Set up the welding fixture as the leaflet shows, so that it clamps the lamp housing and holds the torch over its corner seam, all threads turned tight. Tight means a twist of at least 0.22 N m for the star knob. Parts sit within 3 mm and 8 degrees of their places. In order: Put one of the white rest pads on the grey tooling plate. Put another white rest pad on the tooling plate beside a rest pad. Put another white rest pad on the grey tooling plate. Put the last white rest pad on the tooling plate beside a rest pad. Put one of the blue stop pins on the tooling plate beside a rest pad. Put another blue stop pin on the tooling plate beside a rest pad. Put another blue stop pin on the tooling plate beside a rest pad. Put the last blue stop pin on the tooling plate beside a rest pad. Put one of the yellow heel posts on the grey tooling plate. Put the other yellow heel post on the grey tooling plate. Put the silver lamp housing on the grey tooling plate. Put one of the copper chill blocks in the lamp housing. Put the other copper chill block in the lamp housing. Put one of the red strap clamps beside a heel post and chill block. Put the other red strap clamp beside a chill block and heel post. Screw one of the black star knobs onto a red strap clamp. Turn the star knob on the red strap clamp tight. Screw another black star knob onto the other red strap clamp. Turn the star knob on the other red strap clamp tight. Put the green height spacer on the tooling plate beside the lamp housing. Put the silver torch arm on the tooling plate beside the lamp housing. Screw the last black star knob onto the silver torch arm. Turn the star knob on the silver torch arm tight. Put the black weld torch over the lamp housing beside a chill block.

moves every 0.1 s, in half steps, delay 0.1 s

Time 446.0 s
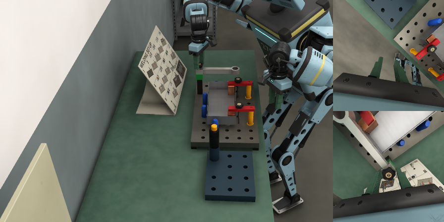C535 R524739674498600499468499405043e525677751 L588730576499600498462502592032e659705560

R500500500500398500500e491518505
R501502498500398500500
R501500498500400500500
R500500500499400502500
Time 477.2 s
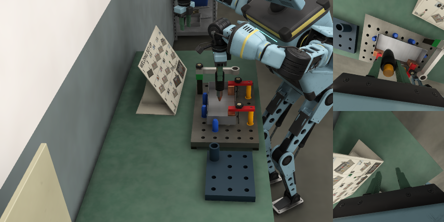C535 R511730760499600501568500574040e547702822 L541725628499600499504501600037e600687580

L509506552500504500500
L506502527
hold
hold
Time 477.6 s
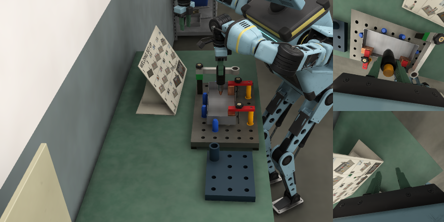C535 R511730760499600501568500574040e547702822 L543726637499600499507501600037e598686582

hold
B499500500
B490499500
R502500501 B476497501
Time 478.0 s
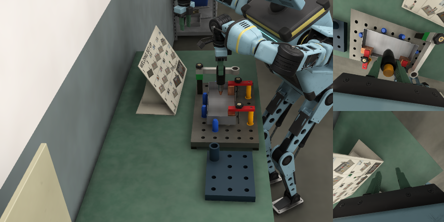C535 R511730760500600501568500574040e549702823 L544727638499600499507501600037e599686583

B463496502
B460496502
B468497502
B484499501
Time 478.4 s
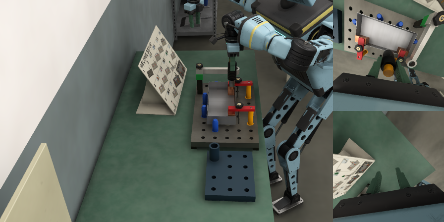C535 R527730769499600500567501574040e562702830 L560725646498600499506501600037e614686591

hold
hold
hold
hold
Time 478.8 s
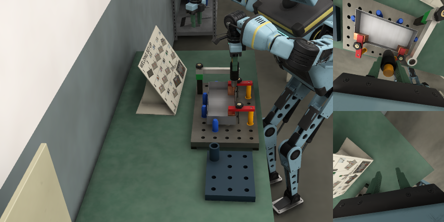C535 R526730767499600501567500574040e562702830 L559727645499600499506501600037e614686591

hold
hold
L498500499
hold
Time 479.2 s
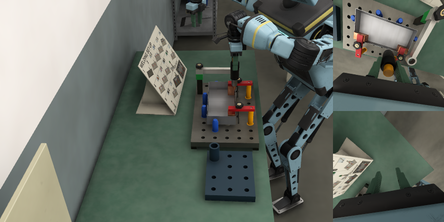C535 R526730768499600501567500574040e562702830 L559726645499600499506501600037e614686591

hold
L501482507
L502466514
L507450534500502500500
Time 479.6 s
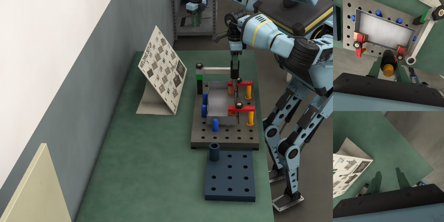C535 R526730768499600501567500574040e562702830 L560723647499600499506501600037e614684592

L511442555500506500500
L511442568500506500500
L512448576500506500500
L513462574500506500500e478466549
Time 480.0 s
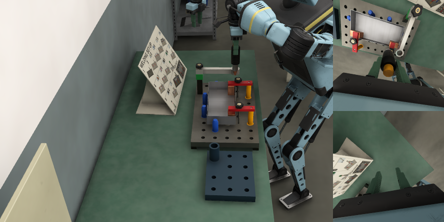C535 R526730768499600501567500574040e562702830 L562711661499600499510501599037e609677601

L513478565500504500500e484472541
L507500543500502500500
L504516521500502500500
L502516505
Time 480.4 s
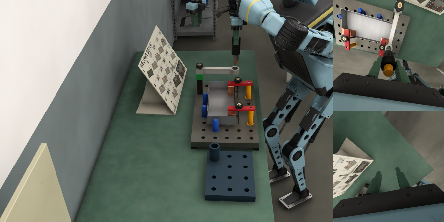C535 R526730768499600500567500574040e562702830 L564711671499600499513501599037e606674607

hold
L500498500
hold
hold
L498500499
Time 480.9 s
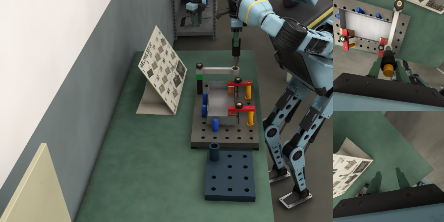C535 R526730768499600501567500574040e562702830 L564712671499600499513501599037e606675607

L498502499
L497504501
L499506502
L500508500
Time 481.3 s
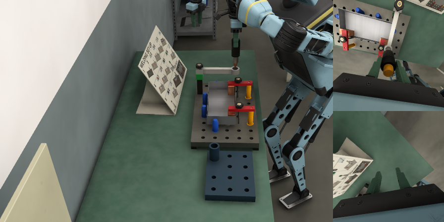C535 R526730768499600501567500574040e562702830 L564713671499600499513501599037e605675607

L501510498
L500510500
L500508500
L500508500
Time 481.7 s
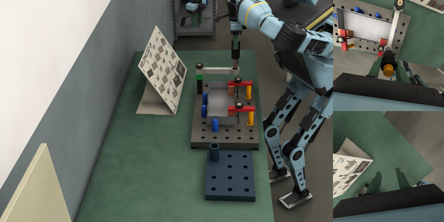C535 R526730768499600501567500574040e562702830 L564715671499600499513501599037e605677606

L500508500
L502510501
L502510501
L500508500
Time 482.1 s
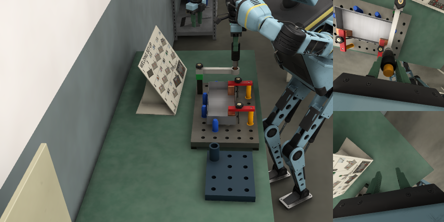C535 R526730768499600501567500574040e562702830 L564718671499600499513501599037e605678606

L500508500
L500508500
L500508500
L500508500
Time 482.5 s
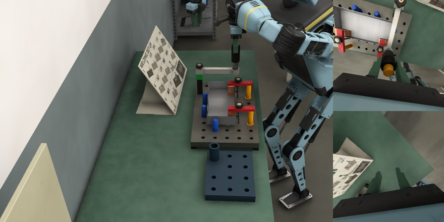C535 R526730768499600501567500574040e562702830 L564720671499600499513501599037e604679605

L500510500
L500508500
L500508500
L502508501
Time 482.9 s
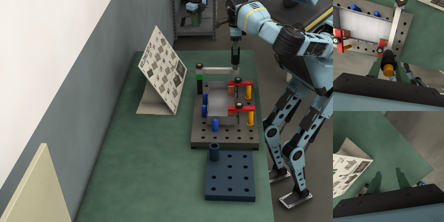C535 R526730768499600501567500574040e562702830 L564722671499600499513501599037e604680605

L502508501
L500508500
L500508500
L500510500
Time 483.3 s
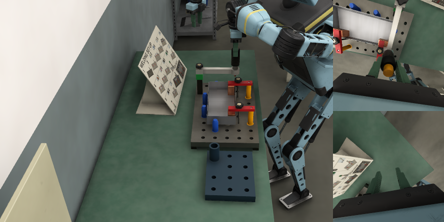C535 R526730768499600501567500574040e562702830 L564725671499600499513501599037e604682604

L500510500
L500508500
L502508501
L502510501
